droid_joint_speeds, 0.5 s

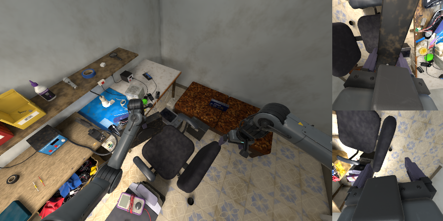R joints 90 50 -96 99 -84 -1 139, 489 -295 1212, 0 0 -100, 0 -100 0, 94. L joints 26 5 -11 85 26 -111 116, 560 242 1127, 0 0 -100, 73 68 0, 54. Torso joints 690. Base. Camera 231 13 1813, 56 11 -82, 19 -98 0

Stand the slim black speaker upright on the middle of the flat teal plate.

[0.00, 0.00, 0.00, 0.00, 0.00, 0.00, -0.01, 0.00, 0.00, 0.00, 0.00, 0.00, 0.00, 0.00, 0.00, 0.53, 0.000, -0.120, 0.135, 0.299]
